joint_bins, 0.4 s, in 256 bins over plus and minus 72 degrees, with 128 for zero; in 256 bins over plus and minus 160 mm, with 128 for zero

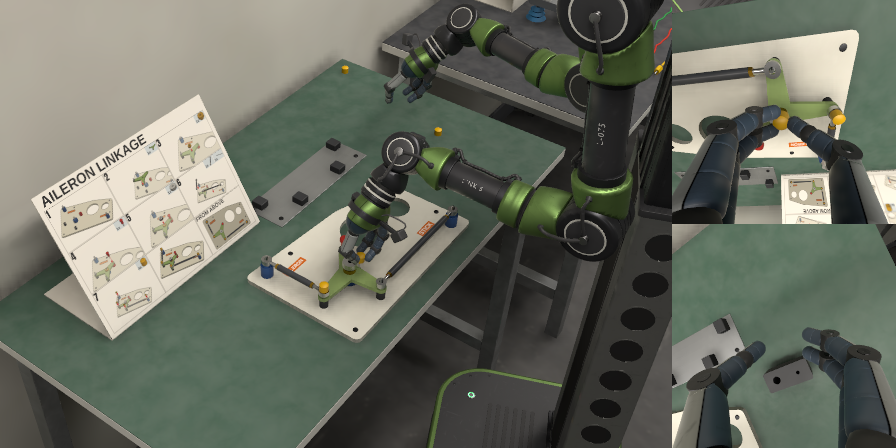R joints 35 -16 108 49 -69 82, 439 -363 117, 38 -15 -91, -66 -73 -15, 40, tips 0 -29 145, 12 28 147, -12 28 146. L joints -18 -15 110 -37 -78 -100, 415 174 104, 11 -7 -99, 56 83 0, 7, tips 0 12 144, 12 -12 146, -12 -12 146. Torso joints 845. Base. Camera 196 1390 1270, 16 -73 -66, -97 -24 2

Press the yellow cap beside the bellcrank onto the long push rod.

128 128 128 128 128 128 82 128 128 128 128 128 128 128 128 128 131 127 125 131 119 134 0 128 128 128 128 128 128 128 128 128 128 128 128 128
